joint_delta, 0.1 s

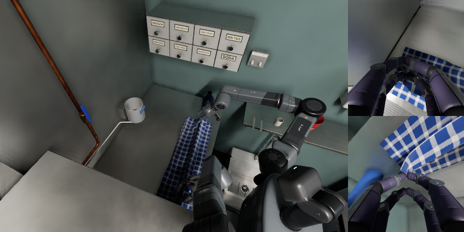R joints 66 121 -73 117 -96 57 123, 459 -596 113, 40 -23 -88, 50 87 0, 0, tips 22 -8 177, 22 11 177, -22 7 178, -22 -7 178. L joints 143 -4 -119 120 -84 72 44, 424 -31 116, 61 29 -74, 39 -92 -4, 0, tips 23 5 177, 22 -8 178, -22 -10 177, -22 9 177. Torso joints 643. Camera 364 235 1078, 22 -60 -77, -93 -36 1

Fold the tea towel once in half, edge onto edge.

R510469549478505551502500t500513494i500479491m500479489r500522489 L528526502483513519452500t500474485i500539476m500535480r500464479
